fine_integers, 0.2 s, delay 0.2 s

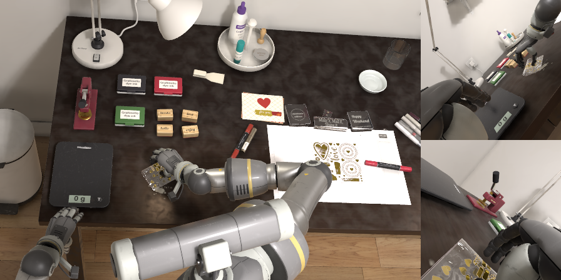R 615 -305 780, 41 -4 -91, 91 -8 41, 29, tips 12 19 103, 18 60 106, 4 60 105, -11 60 102, -23 62 92. L 579 41 884, 18 -33 -93, -44 82 -37, 81, tips 13 10 103, 18 -89 104, 3 -89 105, -11 -90 102, -24 -88 86. Camera -20 426 2360, 31 -48 -82, -72 -68 12
61453,-30491,77957,20663,18913,4073,2896,1249,1858,10299,1759,5997,10562,354,6032,10550,-1064,6017,10211,-2335,6203,9213,57939,4096,88375,-7263,29068,-5621,8060,1262,1031,10331,1773,-8900,10427,335,-8949,10526,-1054,-9012,10209,-2357,-8788,8574

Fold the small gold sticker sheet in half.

61074,-30473,77797,19399,17677,5719,3476,1349,1258,10499,1757,6050,10560,355,5991,10547,-1064,5984,10213,-2334,6176,9214,57967,4074,88354,-7263,29070,-5616,8060,1261,1030,10332,1775,-8899,10427,335,-8948,10526,-1056,-9014,10209,-2358,-8787,8574
